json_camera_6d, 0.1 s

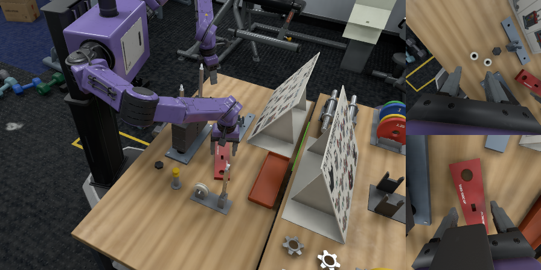R 78 62 1162, -5 72 69, 100 7 0, 72. L 36 -246 1291, 12 68 73, 32 67 -67, 50. Base. Camera 1631, 5 -72 -69
{"right": {"position": [0.078, 0.062, 1.162], "rotation": [0.046, -0.691, 0.722, 0.998, 0.065, 0.000], "gripper": 0.072}, "left": {"position": [0.036, -0.246, 1.291], "rotation": [0.939, -0.314, 0.139, 0.322, 0.665, -0.673], "gripper": 0.050}, "base": [0.000, 0.000, 0.000]}

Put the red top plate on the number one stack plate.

{"right": {"position": [0.077, 0.064, 1.164], "rotation": [0.046, -0.691, 0.722, 0.998, 0.066, 0.000], "gripper": 0.072}, "left": {"position": [0.036, -0.246, 1.291], "rotation": [0.939, -0.314, 0.139, 0.322, 0.665, -0.674], "gripper": 0.050}, "base": [0.000, 0.000, 0.000]}
